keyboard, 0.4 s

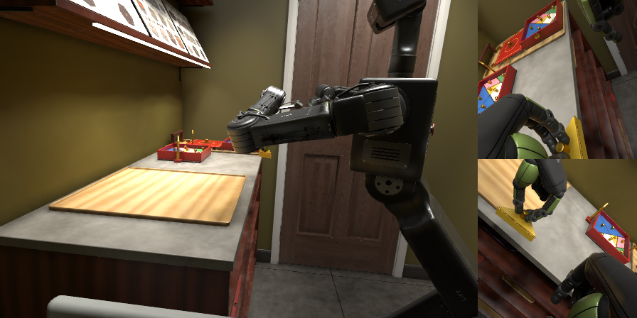R 255 184 1282, 0 100 0, -100 0 1, 7, tips 15 31 124, 15 63 126, 6 43 74, -10 41 66, -21 39 60. L 114 207 1169, 0 100 0, 23 0 -97, 4, tips 15 -38 124, 23 -58 125, 6 -55 125, -10 -43 56, -22 -42 51. Base. Camera 1196, 1 22 98, 100 -4 0

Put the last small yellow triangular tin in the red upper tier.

R> x1 L> x4 B 82 -99 -1.9
